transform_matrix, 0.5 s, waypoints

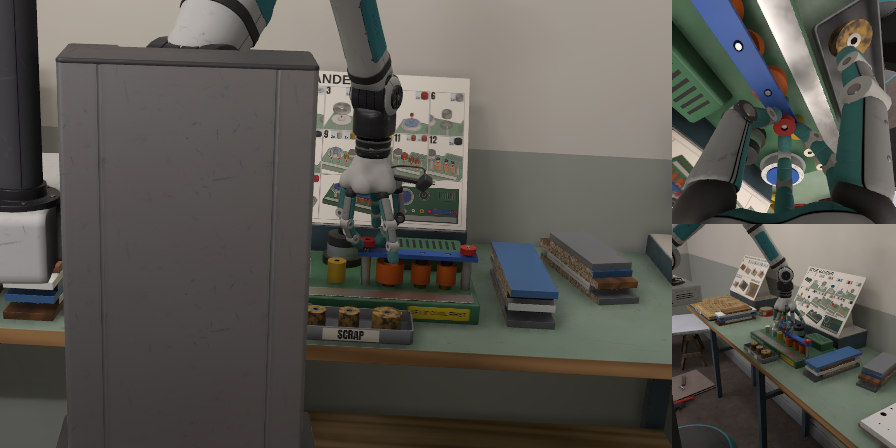R 481 -293 82, 0 0 -100, -1 100 0, 22, tips 0 -18 146, 89 -29 145, 12 15 146, -11 16 146, -93 -30 144. Base. Camera -1178 -19 646, 94 -12 -31, -11 -99 5
matrix: -1.000 -0.009 0.004 0.481 -0.009 1.000 -0.005 -0.293 -0.004 -0.005 -1.000 0.082; gripper: 0.022; thumb: 0.000 -0.018 0.146; index: 0.089 -0.029 0.145; middle: 0.012 0.015 0.146; ring: -0.011 0.016 0.146; little: -0.093 -0.030 0.144
base: 0.000 0.000 0.000

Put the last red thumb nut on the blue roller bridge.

matrix: -0.517 0.856 0.004 0.481 0.856 0.517 0.001 -0.293 -0.002 0.004 -1.000 0.080; gripper: 0.007; thumb: 0.000 -0.004 0.138; index: 0.090 -0.029 0.145; middle: 0.005 0.004 0.140; ring: -0.006 0.004 0.140; little: -0.089 -0.029 0.145
